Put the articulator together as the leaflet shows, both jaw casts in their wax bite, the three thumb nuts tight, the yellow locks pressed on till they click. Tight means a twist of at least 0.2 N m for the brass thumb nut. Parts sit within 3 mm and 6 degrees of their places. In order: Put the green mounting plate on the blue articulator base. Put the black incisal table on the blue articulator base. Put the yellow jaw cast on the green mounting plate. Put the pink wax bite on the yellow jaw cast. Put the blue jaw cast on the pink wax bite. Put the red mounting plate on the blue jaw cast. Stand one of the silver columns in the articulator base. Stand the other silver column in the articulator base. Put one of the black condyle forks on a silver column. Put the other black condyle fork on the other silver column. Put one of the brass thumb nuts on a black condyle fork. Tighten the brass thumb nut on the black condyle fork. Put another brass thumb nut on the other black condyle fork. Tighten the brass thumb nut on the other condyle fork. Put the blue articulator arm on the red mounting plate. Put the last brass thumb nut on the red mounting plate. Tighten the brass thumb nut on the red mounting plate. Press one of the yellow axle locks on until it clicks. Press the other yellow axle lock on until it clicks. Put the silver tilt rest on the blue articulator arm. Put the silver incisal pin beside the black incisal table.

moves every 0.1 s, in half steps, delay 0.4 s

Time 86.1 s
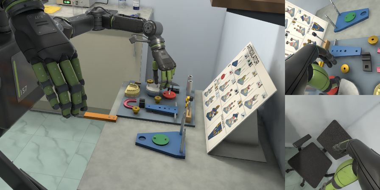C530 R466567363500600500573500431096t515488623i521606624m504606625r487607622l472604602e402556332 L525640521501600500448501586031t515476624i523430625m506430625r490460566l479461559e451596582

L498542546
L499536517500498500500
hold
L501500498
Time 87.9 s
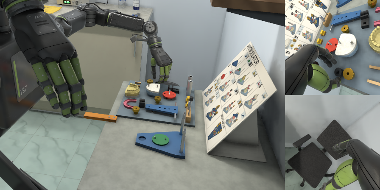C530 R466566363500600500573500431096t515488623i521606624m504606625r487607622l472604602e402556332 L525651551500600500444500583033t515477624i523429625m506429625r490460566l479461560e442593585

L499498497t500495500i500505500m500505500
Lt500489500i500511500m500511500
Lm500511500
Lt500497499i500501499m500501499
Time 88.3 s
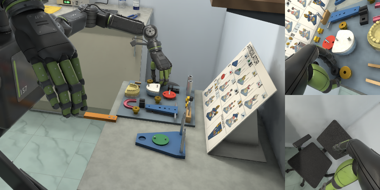C530 R466566363500600500573500431096t515488623i521606624m504606625r487607622l472604602e402556332 L525654551500600500444500583033t515477624i523429625m506429625r490460566l479461560e442594585

Lt501491497i499502498m500501498r500500497l500500498
Lt502485495i499505498m500504497l501500497
Lt501486496i499507498m500506498r500500497
Li499508498m499507498r500500497l501499497
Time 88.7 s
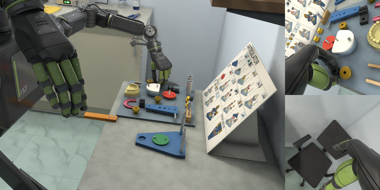C530 R466566363500600500573500431096t515488623i521606624m504606625r487607622l472604602e402556332 L525654551500600500444500583019t515471625i524437626m506438626r490460566l479461560e442594585

Li499509498r500500497
Lr500500497l500500498
Lr500499497l500500498
hold
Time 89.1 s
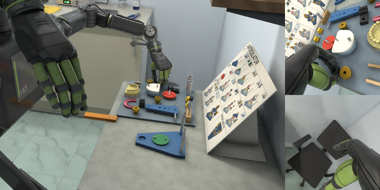C530 R466566363500600500573500431096t515488623i521606624m504606625r487607622l472604602e402556332 L525654551500600500444500583017t516468623i524435625m506436624r490460563l479461557e442594585

L498496499t501487496r500499497l500499498
L498494499
L498488499
L498482499r500499499l500499499
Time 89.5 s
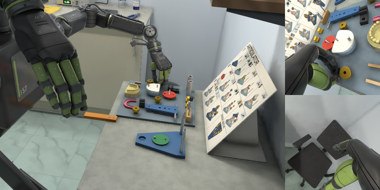C530 R466566363500600500573500431096t515488623i521606624m504606625r487607622l472604602e402556332 L525654551500600500444500583016t515468623i524436625m505437625r490459559l479460554e442594585

L498478499
L498480499
L498482499
hold
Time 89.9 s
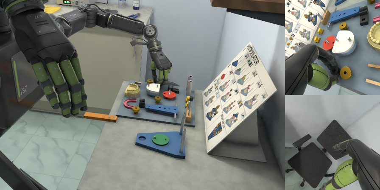C530 R466566363500600500573500431096t515488623i521606624m504606625r487607622l472604602e402556332 L525653551500600500444500583016t515468623i524436625m505437625r490459557l478459552e442593585

hold
hold
hold
L499476493t501488497i499507498m501505498r499499499
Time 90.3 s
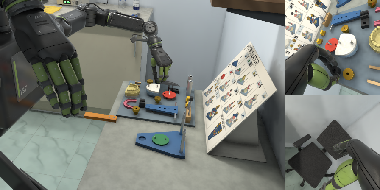C530 R466566363500600500573500431096t515488623i521606624m504606625r487607622l472604602e402556332 L525650551500600500444500583016t515468623i524436625m505437625r490458556l478458551e442593585

L497452483500502500500t501491498i499506499m501504499
L490446456502504501500t500492498i499505499m500503499
L485452424502504501500t500493498
L482472403500504500500t500494498i499504498m500502499
L481492394500506500500
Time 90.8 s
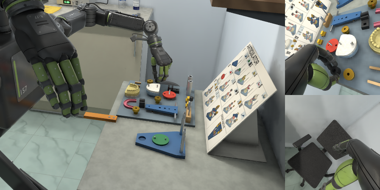C530 R466566363500600500573500431096t515488623i521606624m504606625r487607622l472604602e402556332 L525648550500600500444500583017t515468623i524436625m506437625r490458556l478458551e442593585

L482506392499506502500t501495499i499503499
L481512394499504502500r500500501e537512487
L481516394498506499500e542512482
L481514394498506499500t501495499m500501500l501500501e549514476
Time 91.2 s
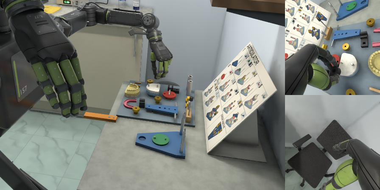C530 R466566363500600500573500431096t515488623i521606624m504606625r487607622l472604602e402556332 L522638536500600501446499584018t515469624i524437625m506437625r490457556l478458551e443593585

L480514393500506500500r500500501
L479512395500506500500
L479514395l500501501
L481514396500504500500t501496499
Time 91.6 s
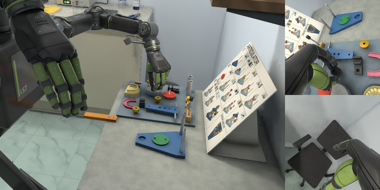C530 R466566363500600500573500431096t515488623i521606624m504606625r487607622l472604602e402555332 L519641512499600500450500587018t515470624i523436625m506437625r490457556l478458551e452596581

L481514394500506500500
L481512396498506499500
L481512396498506499500e559518431
L480514402e555514426
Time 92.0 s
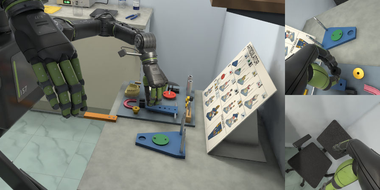C530 R466567363500600500573500431096t515488623i521606624m504606625r487607622l472604602e402556332 L514645488499600500453499588018t515470624i523436625m506437625r490457557l478458552e465601573

L485516424500504500500
L488518450
L492512479
L495504496498500499500
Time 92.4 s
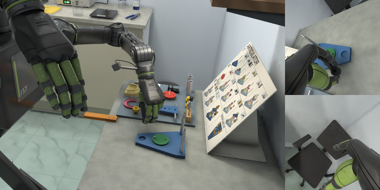C530 R466567363500600500573500431096t515488623i521606624m504606625r487607622l472604602e402556332 L510648465498600500458499591018t515470624i523436625m506437625r490457558l478459553e479606559

hold
hold
hold
hold
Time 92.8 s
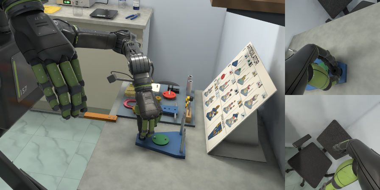C530 R466567363500600500573500431096t515488623i521606624m504606625r487607622l472604602e402556332 L508652452498600500459499591018t515470624i523436625m506437625r490457558l478459553e485609549

L500498504
hold
hold
L498498504
hold
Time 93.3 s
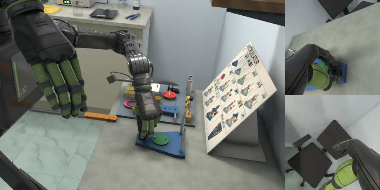C530 R466567363500600500573500431096t515488623i521606624m504606625r487607622l472604602e402556332 L508652452498600499459500591018t515470624i523436625m506437625r490457558l478459553e485609549

hold
hold
L497500501
L497502501501500498500
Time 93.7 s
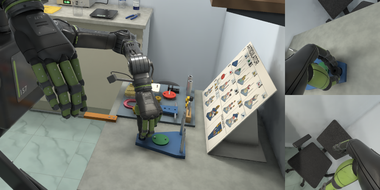C530 R466567363500600500573500431096t515488623i521606624m504606625r487607622l472604602e402556332 L508652453498600499459500591018t515470624i523436625m506437625r490457558l478459553e485609549

L497504501
L499506502
L499506502
L499506502
L497508501
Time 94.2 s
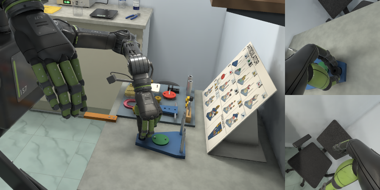C530 R466567363500600500573500431096t515488623i521606624m504606625r487607622l472604602e402556332 L508652453499600500459500591018t515470624i523436625m506437625r490457558l478459553e485609549

L497508501
L499506502
hold
L498502504
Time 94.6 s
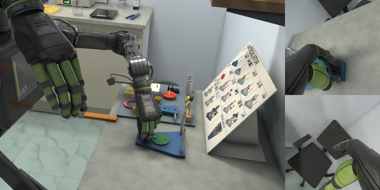C530 R466567363500600500573500431096t515488623i521606624m504606625r487607622l472604602e402556332 L508654453499600500459500591018t515470624i523436625m506437625r490457558l478459553e484610549

hold
hold
hold
hold
hold
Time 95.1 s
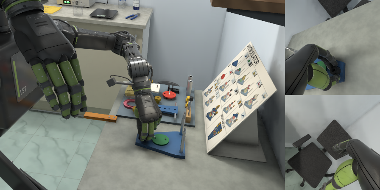C530 R466567363500600500573500431096t515488623i521606624m504606625r487607622l472604602e402556332 L508655453499600500459500591018t516469624i523436625m506436625r490457558l478459553e484610549

L499502502
hold
L497502501
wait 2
Lt500496499i500503499
Lt500498500i500501500m500501500
Lt500501500i500499500m500499500
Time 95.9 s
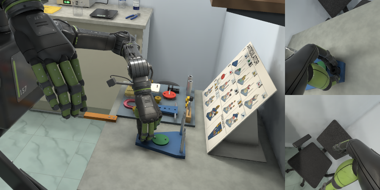C530 R466567363500600500573500431096t515488623i521606624m504606625r487607622l472604602e402556332 L508655452499600500459500591018t515470624i523436625m506436625r490457558l478459553e485610549

Lt500503500i500497500m500497500
Lt500505500i500495500m500495500
Lt500506500i500494500m500493500r500501502l500500502
Lt500507500i500494500m500493500r500502503
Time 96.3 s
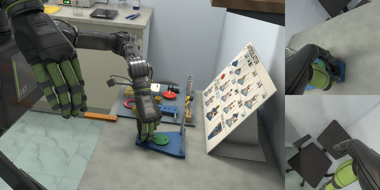C530 R466567363500600500573500431096t515488623i521606624m504606625r487607622l472604602e402555332 L508655452499600500459500591019t515470624i524436625m506436625r490457558l478459553e485610549

Lt500506501i500495501r500501503l501502503
Lt500505501i500496501m500497501r500502504l501502503
Lt500503501m500497501r500501506l501501504
Lt500495499i500499500m500501500r500500504
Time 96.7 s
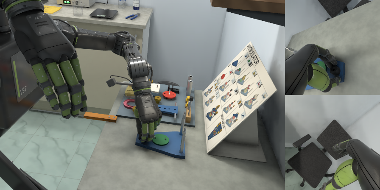C530 R466567363500600500573500431096t515488623i521606624m504606625r487607622l472604602e402556332 L508655452499600500459500591029t515475624i524431625m506431625r490458559l478459554e484611549

Lt501490499i500502500m500503500r500499499l500499500
Lr500500497l501500497
Lr500500497l501500497
L499500502t500495499m500500499r500500497
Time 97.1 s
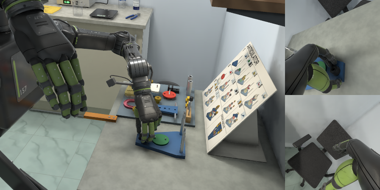C530 R466567363500600500573500431096t515488623i521606624m504606625r487607622l472604602e402555332 L508655453499600500459500591037t515480625i523429625m506427625r490460565l479461558e484610549

L500494500t500497499i500500499m500499500l500499498
L499484502i500501500m500501500r500499499l500499499
L498462510498492499500t500504501i500499501m500499501r500500505l500501505
L493442523498480499500t500506501i500497501m500497501
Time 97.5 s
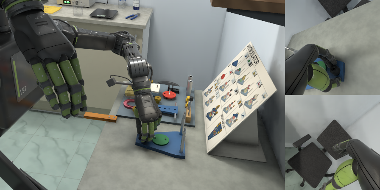C530 R466567363500600500573500431096t515488623i521606624m504606625r487607622l472604602e402556332 L508655453499600500459500591031t515476625i523430625m506430625r490460562l479461556e484610549

L490450549500456500500t500517500i500485500m500485500
L487472574502432501500t500525500i500476500m500476500
L488488587500418500500
L486496591500414500500
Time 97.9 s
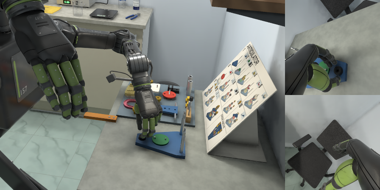C530 R466567363500600500573500431096t515488623i521606624m504606625r487607622l472604602e402556332 L508649454499600499455500589031t515475624i523430626m506430625r490460564l479461558e484609550

L486498591502414501500e478492527
L487498589502414501500e484490524
L487498589502414501500
L484500590502414501500
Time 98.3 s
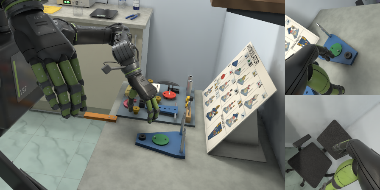C530 R466567363500600500573500431096t515488623i521606624m504606625r487607622l472604602e402556332 L506644470499600498416500555078t515499625i523406626m506406626r490460566l479461560e479605559

L484500590502416501500
L487500589504416502500e494480513
L487498589504414502500e495454515
L487496589502414501500e489432519
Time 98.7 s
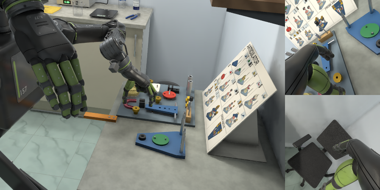C530 R466567363500600500573500431096t515488623i521606624m504606625r487607622l472604602e402556332 L503644490500600498400500492081t515501624i523406626m506405625r490460566l479461560e474604565

Re500498500 L485498588501416503500e483426518
L484498590503416504500e476434518
L487504574504428502500e481460517
L491512551502450501500e486486511
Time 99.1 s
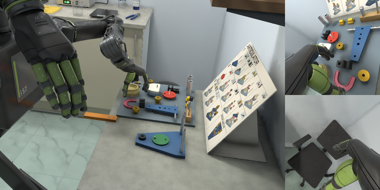C530 R466567363500600500573500431096t515488623i521606624m504606625r487607622l472604602e402556332 L500644509501600498425499433081t515501624i523405626m506405625r490460566l479461560e472600568

L495512529501472503500e493498506
Le497498501
L499498502
hold
